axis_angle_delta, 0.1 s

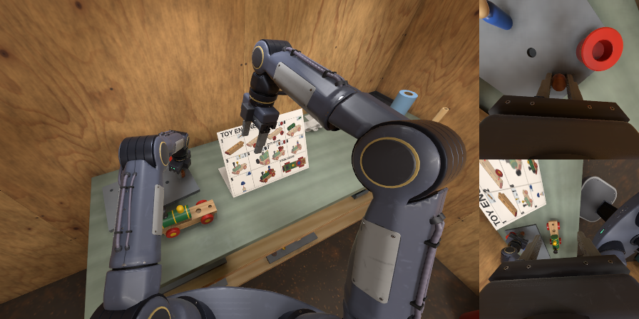R 496 12 390, -8 15 -99, -87 -49 0, 72. L 638 336 37, 4 17 -99, 97 -23 0, 28. Base. Camera 54 8 769, 69 6 -72, 9 -100 0

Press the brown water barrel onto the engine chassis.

left position: 0.0 0.0 0.0; gripper: 0.0
base: 0.0 0.0 0.0
